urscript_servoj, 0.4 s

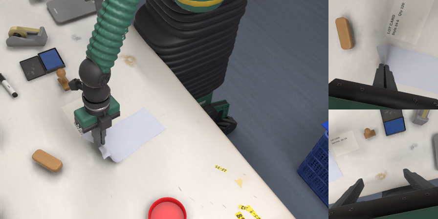R joints -23 28 22 109 -14 46 52, 374 73 247, 0 0 -100, 0 -100 0, 110. L joints 36 61 13 87 -19 26 -94, 533 429 65, 15 3 -99, -97 -17 -15, 2. Torso joints 693. Camera 598 934 837, -29 -53 -80, -87 49 0
servoj([-0.4027, 0.4852, 0.3770, 1.9058, -0.2425, 0.7960, 0.9112]) # right
rq_move(0) # right
servoj([0.6290, 1.0686, 0.2191, 1.5115, -0.3344, 0.4465, -1.6421]) # left
rq_move(250) # left
set_torso([0.693])

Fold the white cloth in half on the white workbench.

servoj([-0.4034, 0.4864, 0.3764, 1.9044, -0.2436, 0.7954, 0.9118]) # right
servoj([0.7335, 0.8687, 0.1933, 1.9823, -0.3780, 0.0206, -1.6475]) # left
rq_move(254) # left
